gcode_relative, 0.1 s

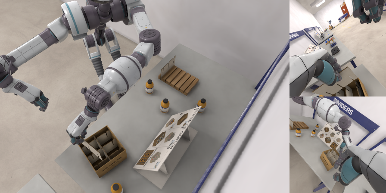R 621 -519 376, -1 0 -100, 76 65 -1, 14, tips 22 41 153, 34 75 155, 9 75 154. L 809 -403 270, 3 -9 -100, -38 92 -9, 0, tips 22 -49 153, 34 -68 154, 9 -67 155. Base. Camera 1318 -330 1213, -51 27 -82, 46 89 1

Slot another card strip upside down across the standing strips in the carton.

T1 G91 G1 X-0.4 Y-0.8 Z-0.6
T2 G91 G1 X0.6 Y-2.7 Z-6.8 A0.4 B-0.2 C-0.4 S0.0
